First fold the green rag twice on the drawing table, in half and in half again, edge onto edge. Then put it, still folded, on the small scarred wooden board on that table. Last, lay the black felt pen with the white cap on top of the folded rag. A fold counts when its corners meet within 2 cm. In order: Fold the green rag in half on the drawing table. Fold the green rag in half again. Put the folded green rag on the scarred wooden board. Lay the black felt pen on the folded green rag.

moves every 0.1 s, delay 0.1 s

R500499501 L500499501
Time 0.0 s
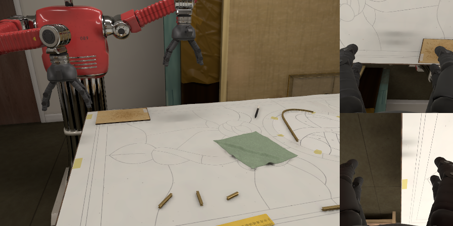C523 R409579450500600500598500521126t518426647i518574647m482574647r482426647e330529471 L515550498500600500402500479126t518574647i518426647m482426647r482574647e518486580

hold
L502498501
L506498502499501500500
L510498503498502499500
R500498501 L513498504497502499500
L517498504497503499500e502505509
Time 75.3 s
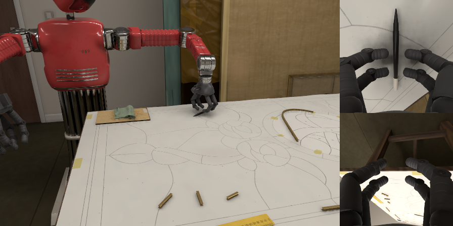C523 R391588393535593487496516599032t518476647i518524647m482524647r482476647e323545467 L542614520500600500432500573024t518520631i518480630m482480630r482520631e523534597

L499507501500500500500
L500504501
hold
hold
Lt500499499i500501500m500501500r500499500
Lt500495499i500504500m500504500r500496500
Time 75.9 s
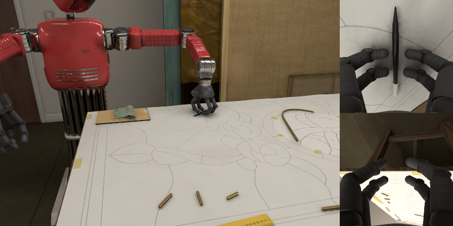C523 R391588393535593487496516599032t518476647i518524647m482524647r482476647e323545467 L542617521500600500432500573023t518520631i518480630m482480630r482520631e523534597

Lt500495500i500505500m500505500r500495500
Li500505500m500505500r500495500
Lt500497500i500505500m500505500r500495500
Lt500497500i500505500m500505500r500495500
Lt500497500i500505500m500505500r500495500
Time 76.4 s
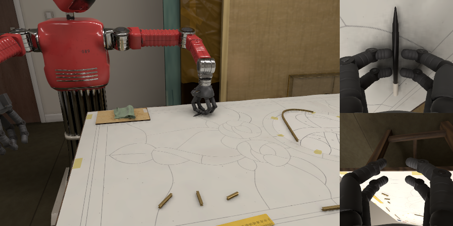C523 R391588393535593487496516599032t518477647i518524647m482524647r482476647e323545467 L542617521500600500432500573010t518513631i518488630m482487630r482513631e523534597

Lt500497500i500505500m500505500r500495500
Lt500496500i500505500m500500501r500499500
Lt500500499i500502499m500502499r500498499
L499500500t500498498i500504497m500505497r500494497
Li500505496m500506496r500494496
Li500504497m500505497
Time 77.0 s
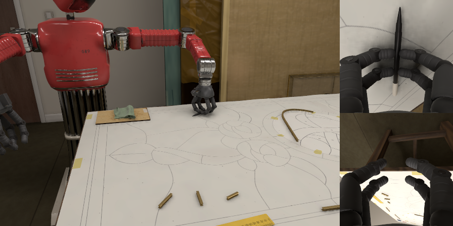C523 R391588393535593487496516599032t518476647i518524647m482524647r482476647e323545467 L542617521500600500432500573005t518511630i518491630m482490630r482510631e523534597

L500499501
Lr500495498
L500500501
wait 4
L500493501t500497498i500505498m500506497r500494497
L499487501i500505497
L495485500i500506497r500493496
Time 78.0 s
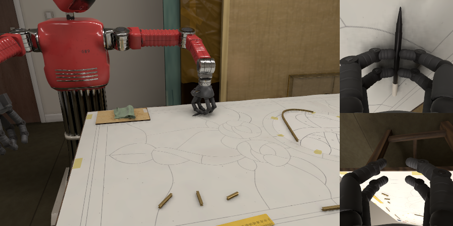C523 R391588393535593487496516599032t518476647i518524647m482524647r482476647e323545467 L542616521500600500432500573005t518511630i518491630m482490630r482510630e523534598

L491486500m500507497
L484483499
L477481498
L472482498500498500500
L468484498500496500500
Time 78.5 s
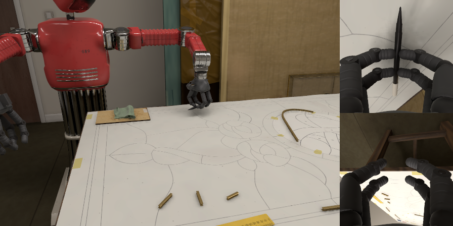C523 R391588393535593487496516599032t518476647i518524647m482524647r482476647e323545467 L534607520500600500432500573004t518511630i518491630m482490630r482510630e523532600

L462489496500493501500
L455494495500489501500
L449497494500487501500
L448497495500486500500
L449497495500486500500
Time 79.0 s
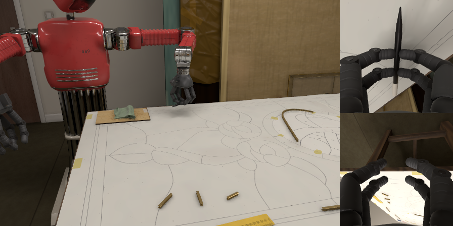C523 R391588393535593487496516599032t518476647i518524647m482524647r482476647e323545467 L513604517500600500422500562004t518511630i518491630m482490630r482510630e523533598

L448497494500486501500
L449498494500485501500
L449497494500485500500
L449497495500486500500
L449497495500486501500e499510461
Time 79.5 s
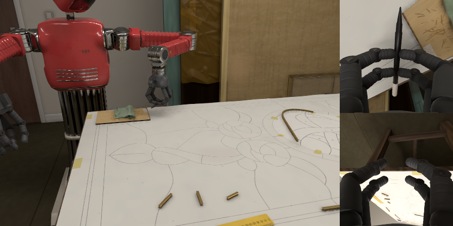C523 R391588393535593487496516599032t518476647i518524647m482524647r482476647e323545467 L483603513501600500407501537004t518511630i518491630m482490630r482510630e525539581

L449497494500485501500
L450497494500486500500
L454500496500488500500
L460501498500490501500
L467504500500494501500
